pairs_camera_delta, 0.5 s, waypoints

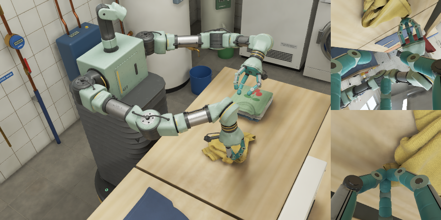R 275 182 1313, 24 77 59, 48 -62 62, 0, tips 0 -6 147, 7 5 146, -7 3 147. L 328 -85 1409, -43 89 -15, 82 31 -48, 50, tips 0 33 147, 29 -16 147, -28 -16 147. Base. Camera 1900, -9 -75 -65

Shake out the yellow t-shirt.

R: position x=-5 y=-28 z=-12 rotation rx=-2.8 ry=-2.6 rz=-5.0 grip=+35 thumb thumb_x=+0 thumb_y=+27 thumb_z=-19 index index_x=-29 index_y=-18 index_z=-26 middle middle_x=+32 middle_y=-18 middle_z=-28 | L: position x=+0 y=+0 z=+0 grip=+1 thumb thumb_x=+0 thumb_y=+0 thumb_z=+0 index index_x=+0 index_y=+0 index_z=+1 middle middle_x=+0 middle_y=+0 middle_z=+1 | base forward=+0 left=+0 turn_left=+0.0
